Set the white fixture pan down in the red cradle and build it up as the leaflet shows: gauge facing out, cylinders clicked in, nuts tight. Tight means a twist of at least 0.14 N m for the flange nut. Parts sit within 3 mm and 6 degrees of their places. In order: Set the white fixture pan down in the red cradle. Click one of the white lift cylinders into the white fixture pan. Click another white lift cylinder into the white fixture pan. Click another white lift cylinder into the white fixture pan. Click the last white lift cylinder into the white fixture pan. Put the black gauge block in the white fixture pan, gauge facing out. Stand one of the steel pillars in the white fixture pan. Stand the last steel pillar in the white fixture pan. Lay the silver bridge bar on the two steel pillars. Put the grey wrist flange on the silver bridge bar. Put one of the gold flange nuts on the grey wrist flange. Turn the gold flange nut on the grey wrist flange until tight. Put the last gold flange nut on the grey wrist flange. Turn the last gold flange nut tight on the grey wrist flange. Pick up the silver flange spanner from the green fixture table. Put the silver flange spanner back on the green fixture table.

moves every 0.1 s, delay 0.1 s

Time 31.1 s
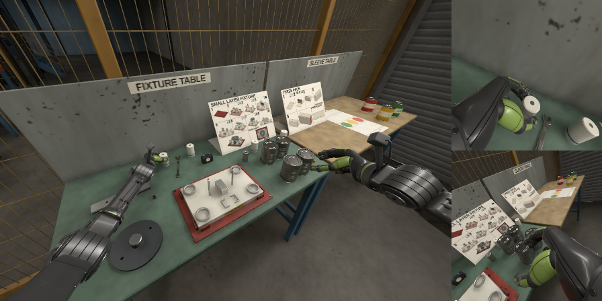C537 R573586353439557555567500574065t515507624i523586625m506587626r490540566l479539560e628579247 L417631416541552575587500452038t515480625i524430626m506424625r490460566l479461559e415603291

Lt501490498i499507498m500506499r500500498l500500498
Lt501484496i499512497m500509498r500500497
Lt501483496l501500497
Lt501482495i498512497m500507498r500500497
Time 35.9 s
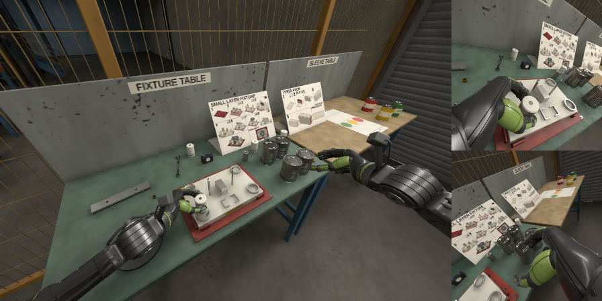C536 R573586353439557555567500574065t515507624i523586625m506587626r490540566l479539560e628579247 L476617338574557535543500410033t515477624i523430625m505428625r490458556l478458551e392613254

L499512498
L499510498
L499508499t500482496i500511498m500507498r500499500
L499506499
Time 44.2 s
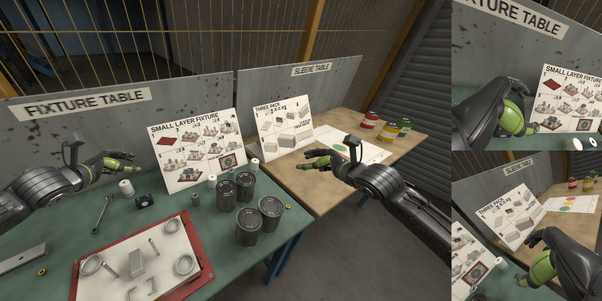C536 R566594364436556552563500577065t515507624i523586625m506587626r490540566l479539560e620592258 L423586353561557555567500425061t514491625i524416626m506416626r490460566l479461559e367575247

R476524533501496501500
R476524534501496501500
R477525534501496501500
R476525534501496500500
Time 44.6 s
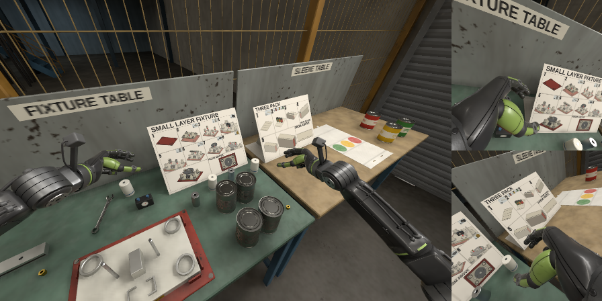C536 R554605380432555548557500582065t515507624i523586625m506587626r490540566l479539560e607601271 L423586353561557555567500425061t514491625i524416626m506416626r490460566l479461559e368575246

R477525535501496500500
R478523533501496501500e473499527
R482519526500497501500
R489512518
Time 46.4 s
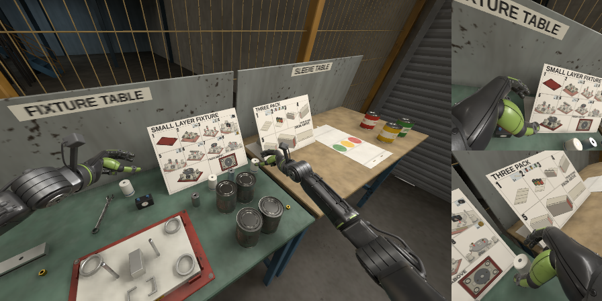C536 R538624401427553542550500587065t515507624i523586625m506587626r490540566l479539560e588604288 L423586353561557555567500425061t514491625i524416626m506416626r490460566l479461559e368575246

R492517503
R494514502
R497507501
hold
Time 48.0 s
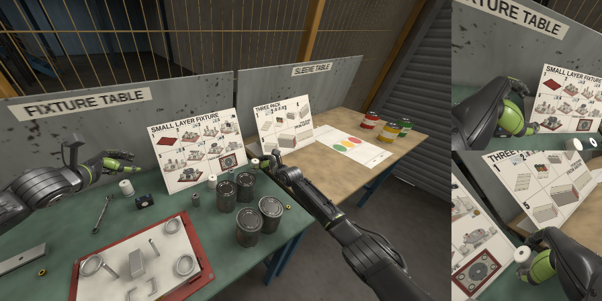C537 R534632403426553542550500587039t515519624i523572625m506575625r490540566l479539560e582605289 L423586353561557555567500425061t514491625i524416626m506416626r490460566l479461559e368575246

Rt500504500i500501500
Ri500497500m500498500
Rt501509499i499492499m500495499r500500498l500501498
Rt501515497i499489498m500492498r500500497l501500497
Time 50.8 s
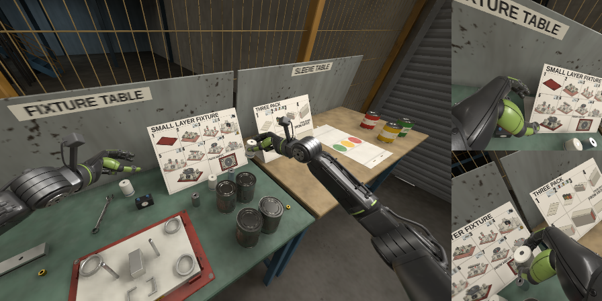C537 R522593384419554523528500596033t516522624i524570625m507571625r490543556l478542551e595594290 L423586353561557555567500425061t514491625i524416626m506416626r490460566l479461559e368575246

R473497456500491500500
R473499456499491500500
R473499455499490500500
R473500456500491500500
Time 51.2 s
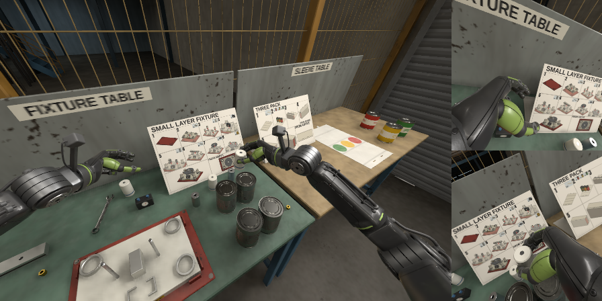C536 R510592365417554512515501599033t516522624i524570625m507571625r490543556l478542551e597597286 L423586353561557555567500425061t514491625i524416626m506416626r490460566l479461559e368575246

R473500456500491500500e500506496
R472499455500491500500e498505498
R473499456500491500500
R473499455499490500500
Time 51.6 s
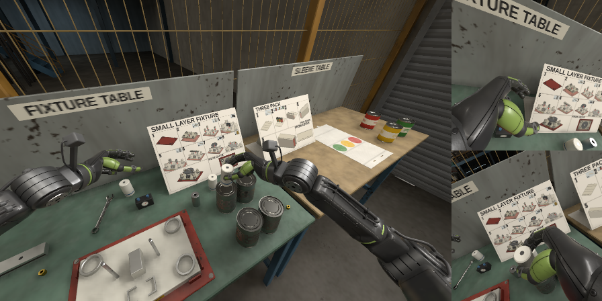C536 R498592345416555501502500600033t516522624i524570625m507571625r490543556l478542551e597600284 L423586353561557555567500425061t514491625i524416626m506416626r490460566l479461559e368575246

R473499456500490500500t501519495m499493498
R472499455500491500500
R473500456500491500500
R473504456500490500500
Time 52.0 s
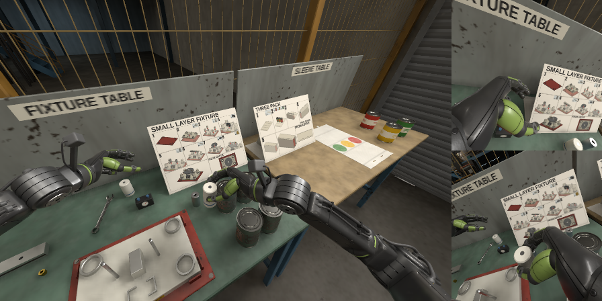C536 R485592325417555489488501599033t515523624i524570625m506572625r490543556l478542551e593604284 L423586353561557555567500425061t514491625i524416626m506416626r490460566l479461559e368575246

R474509458500490500500e485510500
R476518461499490500500
R479527465499489500500
R483536471500489500500
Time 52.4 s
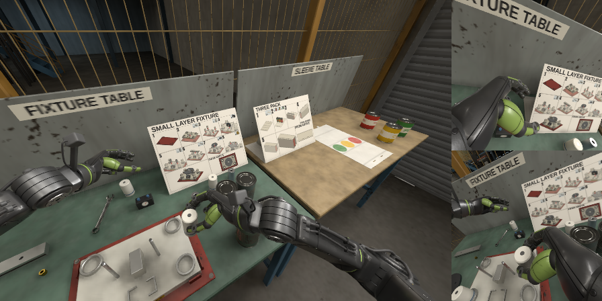C536 R474598307420555477473501596033t515523624i524569625m506572625r490543556l478542551e586609283 L423586353561557555567500425061t514491625i524416626m506416626r490460566l479461559e368575246

R487540479500490500500
R492536486500493500500
R496527492500495500500
R499514496
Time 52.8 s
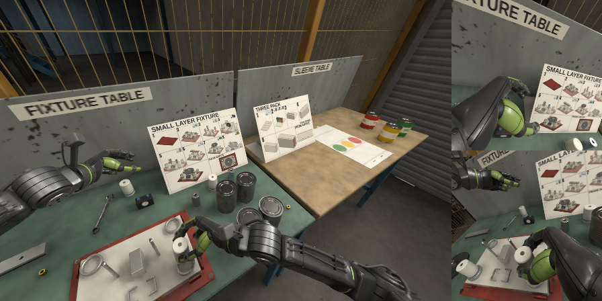C536 R469615299424555466461501592033t515523624i524569625m506572625r490543556l478542551e586615276 L423586353561557555567500425061t514491625i524416626m506416626r490460566l479461559e368575247

R501504498500499500500
hold
hold
R503503498501500497500
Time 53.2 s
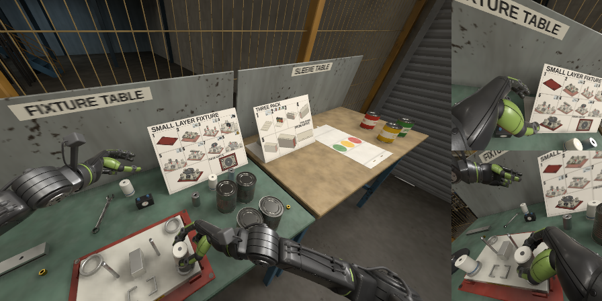C536 R469617298424555465459501591033t515523624i524569625m506572625r490543556l478542551e586616275 L423586353561557555567500425061t514491625i524416626m506416626r490460566l479461559e368575247

R505507496502500495500
R504509496
R502510497501500499500
R501510499e502500497
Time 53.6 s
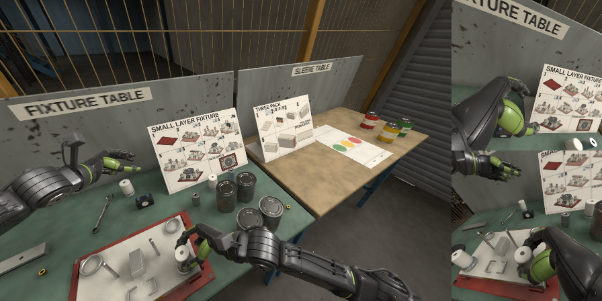C536 R470621297427559466459502591033t515523624i524569625m506572625r490543556l478542551e587616274 L423586353561557555567500425061t514491625i524416626m506416626r490460566l479461559e368575247

R501509499e502500498
hold
R502503499
hold
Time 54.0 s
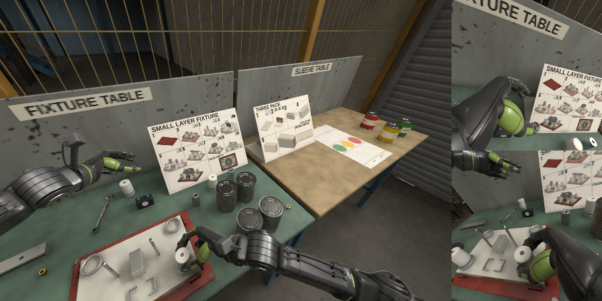C536 R470623297427559466459501591033t516523624i524570625m506572625r490543556l478542551e587616274 L423586353561557555567500425061t514491625i524416626m506416626r490460566l479461559e368575247

hold
R502500499
R501498499
R501497500
R502495500
hold
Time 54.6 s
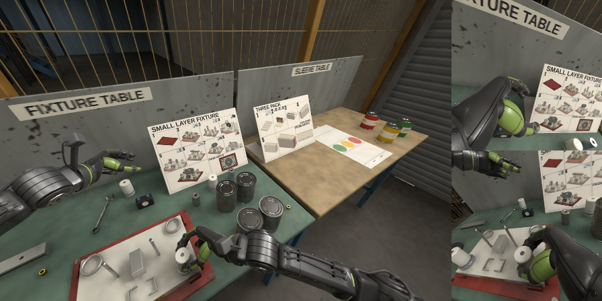C536 R470623297427559466459501591033t515523624i524570625m506572625r490543556l478542551e587616274 L423586353561557555567500425061t514491625i524416626m506416626r490460566l479461559e368576247

hold
R501497500t502514497i499491498m500495498
R501498500500500500500t501505499i500497499m500498499
Rt500499500i500501500m500501500
Rt500497500i500503500m500503500
Rt500496500i500505500m500505500
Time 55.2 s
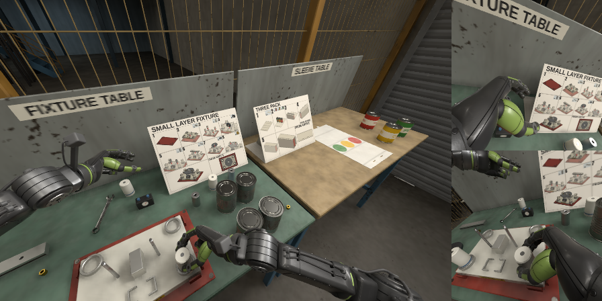C536 R470623297427560466459502591036t514521624i524570625m506572625r490543556l478542551e587616274 L423586353561557555567500425061t514491625i524416626m506416626r490460566l479461559e368576247

R501499499t501488500i500514500m500512500r500498504l500498504
R501500499i500512500m500509500r500499503l500499503
Rt500493500r500498507l501498506
Ri500502500r500499504l500500503
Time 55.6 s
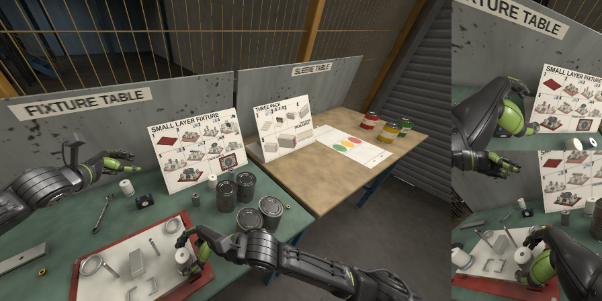C536 R470623297427560466459502591057t515511624i524583626m506583625r490542559l478540553e587616274 L423586353561557555567500425061t514491625i524416626m506416626r490460566l479461559e368575247

R503498499r500500504l500500503
R510490503r500500502l500500502
R520480508r500500502
R529471512500502500500r500500502
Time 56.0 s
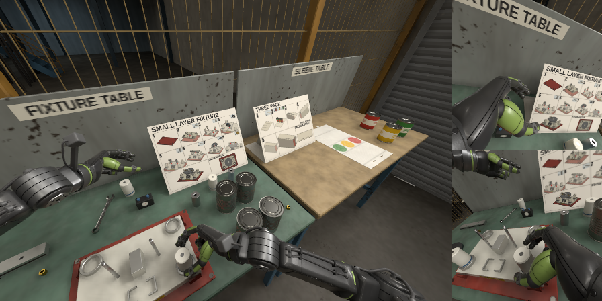C536 R471621298427560466459502591061t515509624i524585625m506584625r490541564l478540558e589615275 L423586353561557555567500425061t514491625i524416626m506416626r490460566l479461559e368575247

R535466515500505500500r500500502l501500501
R537465516500509500500r500499501
R537464516501513501500
R537464516501515501500l500499501e524479495
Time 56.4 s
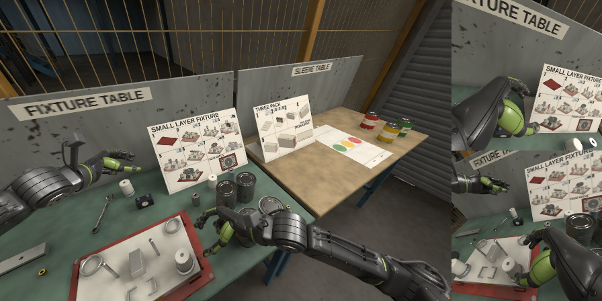C536 R485608305425560472467502594061t515509624i524585625m506584625r490541566l479540559e600606276 L423586353561557555567500425061t514491625i524416626m506416626r490460566l479461559e368575246

R537466517500515500500e524476497
R539469519500515500500
R541473520500515501500
R544477521500516501500
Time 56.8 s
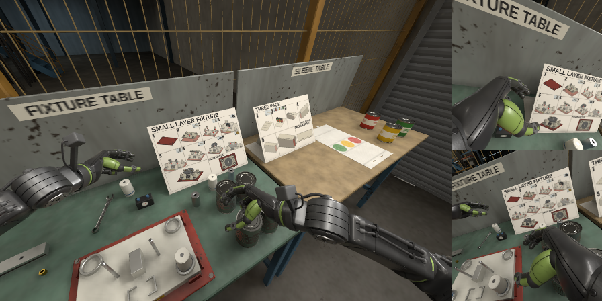C536 R501593314420560491489501599061t515509624i524585625m506584625r490540566l479539560e610596273 L423586353561557555567500425061t514491625i524416626m506416626r490460566l479461559e368575247

R545482521501516501500
R545489521501516501500
R547494523500516500500
R547496523500515500500
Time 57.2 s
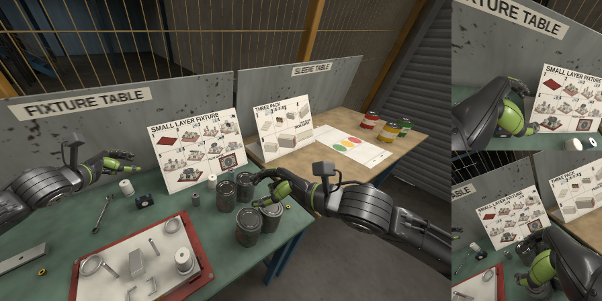C536 R521586325420559511514500599061t515509624i524585625m506584625r490540566l479539560e621586264 L423586353561557555567500425061t514491625i524416626m506416626r490460566l479461559e368575247

R547498523501515500500
R546499523501515500500e513478478
R546499523501515501500
R545499523501515501500
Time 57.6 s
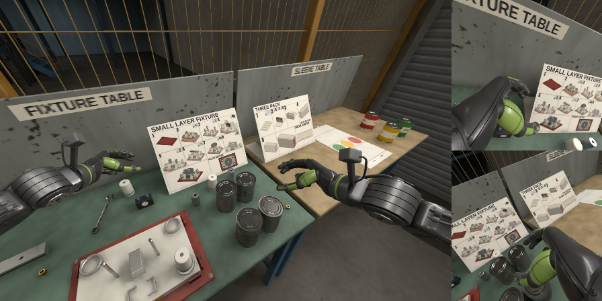C536 R541585336424559529536500593061t515509624i524585625m506584625r490540566l479539560e628577253 L423586353561557555567500425061t514491625i524416626m506416626r490460566l479461559e368575247

R546499523500515500500
R546499523500515500500
R543499522501515500500
R536499519501513500500
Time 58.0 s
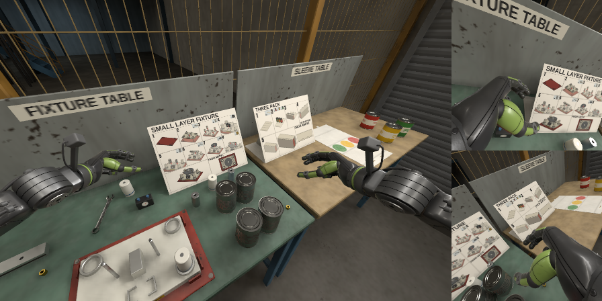C536 R562585348432558545556500583061t515509624i524585625m506584625r490540566l479539560e630571248 L423586353561557555567500425061t514491625i524416626m506416626r490460566l479461559e368575247

R527498514500509500500
R514499506500505500500
hold
hold
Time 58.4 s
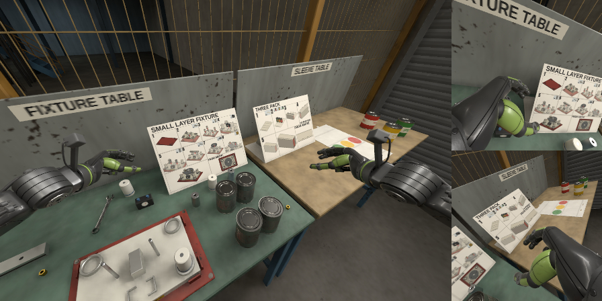C536 R574585354439557555567500574061t515509624i524585625m506584625r490540566l479539560e630570248 L423586353561557555567500425061t514491625i524416626m506416626r490460566l479461559e367575246

hold
hold
hold
R499499499
hold
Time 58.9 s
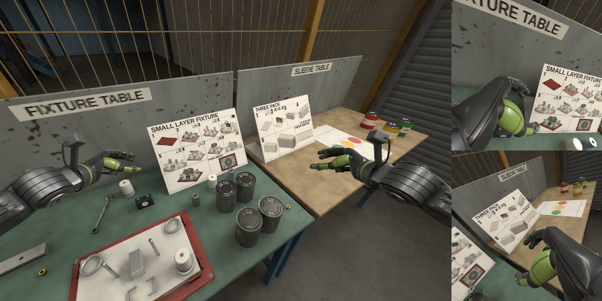C536 R574585354439557555567500574061t515509624i524585625m506584625r490540566l479539560e630571248 L423586353561557555567500425061t514491625i524416626m506416626r490460566l479461559e368575247

hold
hold
B498503500
B492513500
B483526499
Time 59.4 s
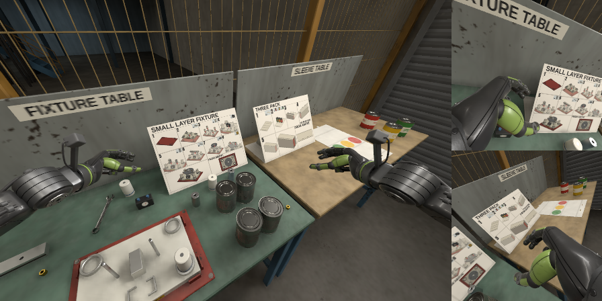C536 R573586354439557555567500574061t515509624i524585625m506584625r490540566l479539560e629571248 L422586353561557555567500425061t514491625i524416626m506416626r490460566l479461559e367575246

B476537499
B472543499
B470546500
B472544499
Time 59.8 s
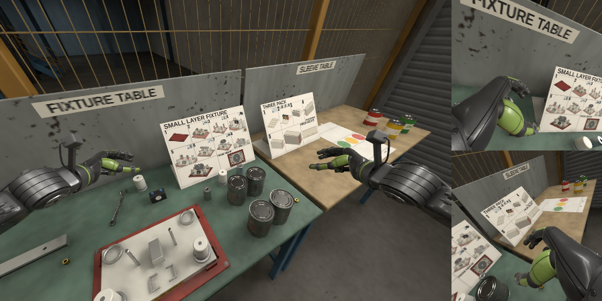C536 R573585354439557555567500574061t515509624i524585625m506584625r490540566l479539560e629571247 L422586353561557555567500425061t515491625i524416626m506416626r490460566l479461559e366574245

B477535499
R504502503 B484524499
B493512500
hold
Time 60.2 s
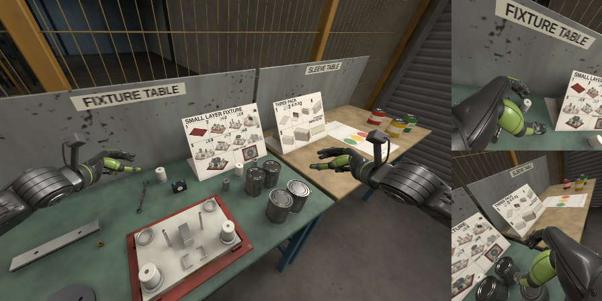C536 R574585355440557555567499574061t515509624i524585625m506584625r490540566l479539560e632571249 L423586354561557555567500425061t514491625i524416626m506416626r490460566l479461559e370576248

hold
hold
hold
hold
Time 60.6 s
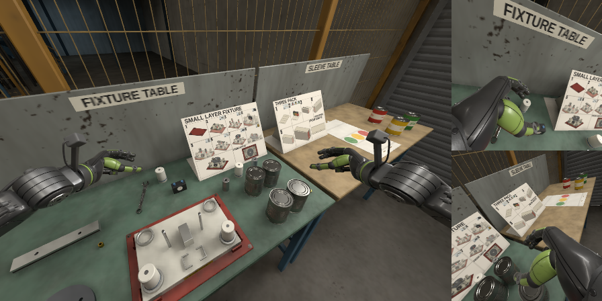C537 R573586354439557555567500574061t515509624i524585625m506584625r490540566l479539560e629571247 L423586353561557555567500425061t515491625i524416626m506416626r490460566l479461559e367576246

hold
hold
hold
hold
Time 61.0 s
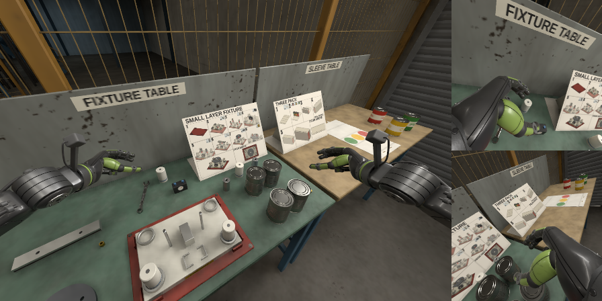C536 R573585355439557555567500574061t515509624i524585625m506584625r490540566l479539560e630571248 L423586353561557555567500425061t514491625i524416626m506416626r490460566l479461559e368575247

L499508507500499500500m500499500
L497519516501498500500i500499500
L496528525501497499500
L496534530501496499500t500501500m500499500
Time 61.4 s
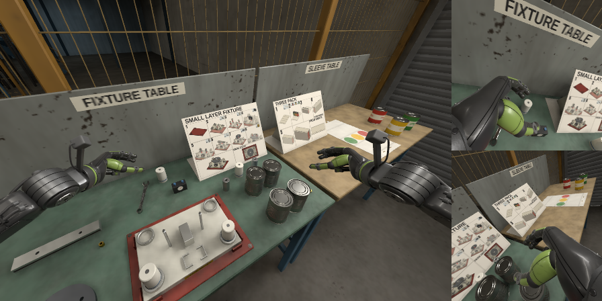C536 R573585355439557555567500574061t515509624i524585625m506584625r490540566l479539560e630571248 L422590357560557556568500426061t515491625i524416626m506416626r490460566l479461559e369581249

L496537533501495499500
L495536532502495499500i500499500m500499500
L495536532502495499500
L495534530501495499500e523522519
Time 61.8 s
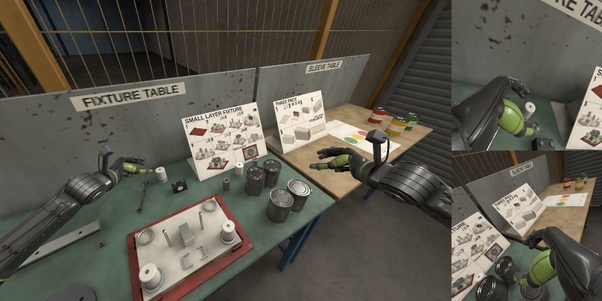C536 R573585354439557555567500574061t515509624i524585625m506584625r490540566l479539560e630571248 L419606372558555560572500431062t514492625i524415626m506415626r490460566l479461559e379596257

L496528525501496500500e519516516
L497519517501497500500e515511512
L498510508
hold
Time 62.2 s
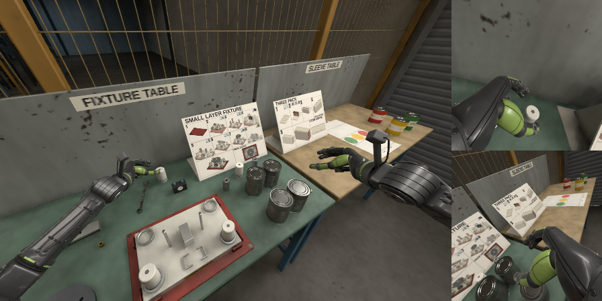C536 R573585354439557555567500574061t515509624i524585625m506584625r490540566l479539560e630571248 L418619383555554564576500435063t514492625i524414626m506414626r490460566l479461559e387603263

L499499499
hold
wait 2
L499498500
L498498500
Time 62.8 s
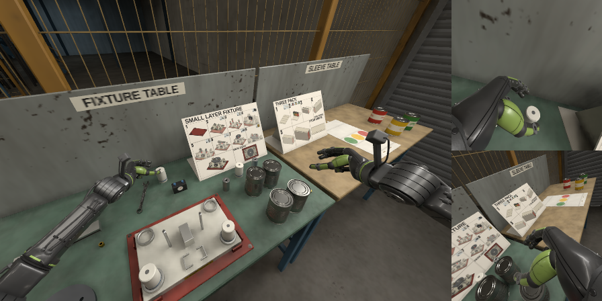C536 R573585354439557555567500574061t515509624i524585625m506584625r490540566l479539560e630571248 L417620384555554564576500435063t514492625i524414626m506414626r490460566l479461559e388604264

hold
hold
hold
L505508501500499500500
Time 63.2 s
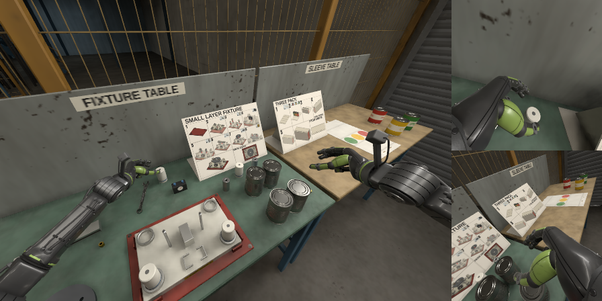C536 R573585354439557555567500574061t515509624i524585625m506584625r490540566l479539560e630571248 L417619384555554564576500435063t514492625i524414626m506414626r490460566l479461559e387603264

L509516503
L510520504
L507518505
L506516506
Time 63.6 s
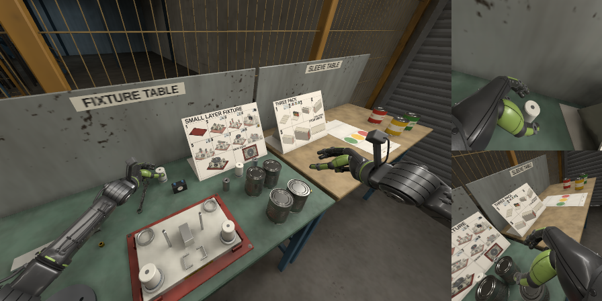C536 R573585354439557555567500574061t515509624i524585625m506584625r490540566l479539560e630571248 L420627386554554565577500436063t514492625i524414626m506414626r490460566l479461559e391607265

L505513505
L503507502
hold
L499499499
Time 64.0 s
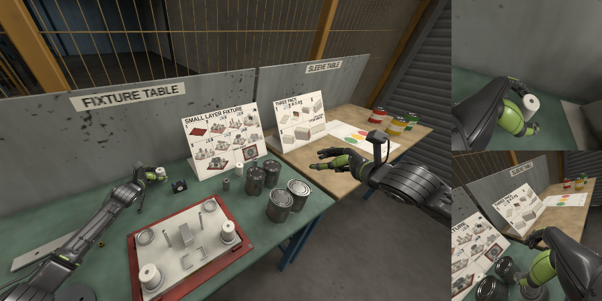C536 R573585354439557555567500574061t515509624i524585625m506584625r490540566l479539560e630571248 L422632388554554565577500436063t514492625i524414626m506414626r490460566l479461559e396610267

Lt501496500i500504500m500505500
hold
Lt500496500m500505500
Lt500496500i500504500m500506500
Lt500496500i500504500m500506500
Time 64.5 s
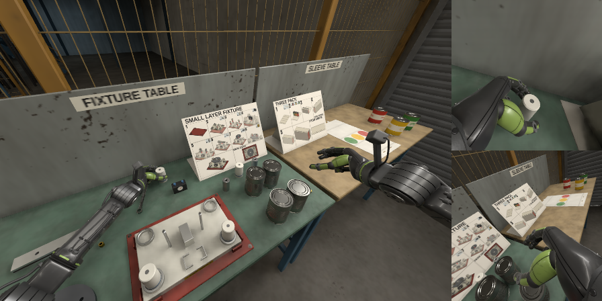C536 R573585354439557555567500574061t515509624i524585625m506584625r490540566l479539560e630571248 L422632388554554565577500436054t515488625i524418626m506420626r490460566l479461559e396610267

Lt500496500i500505500m500506500
Lt500496500i500505500m500506500
Lt500496500i500506500m500501500
Lt500496500i500506500
